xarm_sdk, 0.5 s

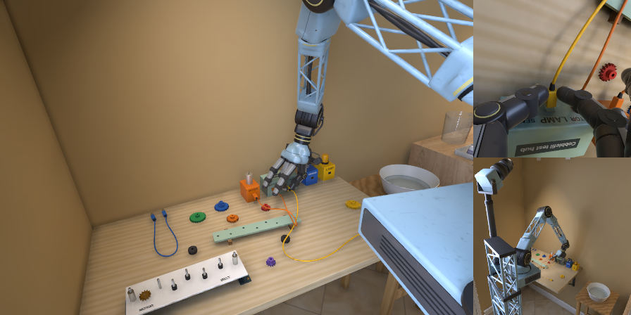R 660 206 48, -11 29 -95, -39 87 31, 9, tips 0 -16 175, 30 95 176, 0 16 178, -30 94 176. Camera -198 491 610, 90 -9 -43, -14 -99 -7
arm.set_servo_cartesian([660.0, 206.5, 48.1, 162.1, 1.1, -155.9])
arm.set_gripper_position(48)
arm.move_thumb(0.0, -16.3, 174.5)
arm.move_index(30.3, 95.3, 176.3)
arm.move_middle(0.0, 15.6, 177.5)
arm.move_ring(-30.3, 94.2, 176.5)

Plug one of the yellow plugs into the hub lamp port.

arm.set_servo_cartesian([671.6, 215.9, 48.6, 161.7, 6.0, -158.6])
arm.set_gripper_position(0)
arm.move_thumb(0.0, 7.0, 164.1)
arm.move_index(30.3, 94.9, 176.5)
arm.move_middle(0.0, -19.6, 158.5)
arm.move_ring(-30.3, 94.1, 176.6)
